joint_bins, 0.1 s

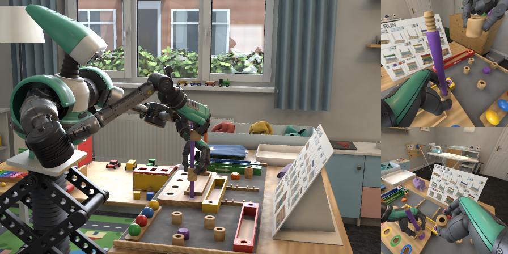R joints 72 61 -39 104 89 -72 37, 549 -200 277, -9 52 -85, 99 17 0, 15, tips 15 26 124, 15 65 125, 7 45 63, -10 43 56, -22 42 51. L joints 75 28 -69 102 54 -60 66, 523 -96 128, -16 -47 -87, -96 26 3, 23, tips 15 -27 124, 24 -63 125, 7 -66 125, -10 -42 56, -21 -41 51. Torso joints 190. Base. Camera 730 -1541 549, -14 97 -19, 99 15 1

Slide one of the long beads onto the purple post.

128 128 128 128 128 128 128 1 128 128 128 128 128 128 128 128 128 128 128 128 128 128 128 126 129 123 126 125 135 129 21 128 128 128 128 128 128 128 128 128 128 128 128 128 128 128 128 128 128 128
